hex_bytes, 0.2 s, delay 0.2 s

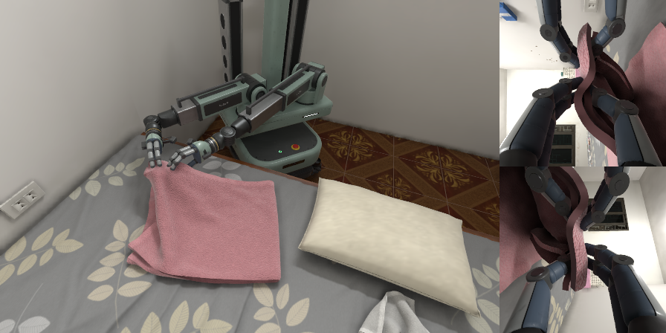R -320 635 603, 31 0 -95, 3 -100 1, 1, tips 0 -12 146, 12 7 148, -12 5 148. L -259 637 597, -73 1 -68, 3 100 -2, 0, tips 0 11 146, 12 -6 147, -12 -7 147. Camera 775, 1 73 69, 100 -1 0

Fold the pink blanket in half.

7F981E7F7800800800DCC8007E97FD80082F7F980082F7F97FD7FC7FE800800800FFF800800800800800800800800800
